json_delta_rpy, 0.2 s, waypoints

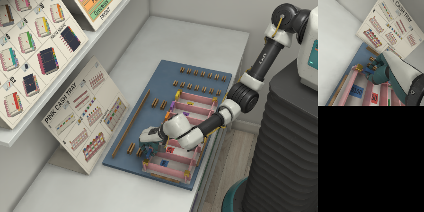R 570 -350 83, 1 -5 -100, 40 -92 5, 7, tips 15 31 124, 16 61 125, 7 45 63, -10 43 56, -22 42 51. Base. Camera 1174 379 1261, -48 -53 -70, -72 69 -2

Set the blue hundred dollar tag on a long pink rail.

{"arm": {"position": {"x": 0.0, "y": 0.1, "z": 0.1}, "grip": 0.08, "thumb": {"thumb_x": 0.1, "thumb_y": -0.5, "thumb_z": 0.0}, "index": {"index_x": 0.0, "index_y": 1.9, "index_z": 0.0}, "middle": {"middle_x": 0.0, "middle_y": -0.5, "middle_z": 4.6}, "ring": {"ring_x": 0.0, "ring_y": -1.5, "ring_z": 4.0}, "little": {"little_x": 0.5, "little_y": -1.5, "little_z": 3.0}}, "base": {"forward": -0.1, "left": 0.0, "turn_left": 0.0}}
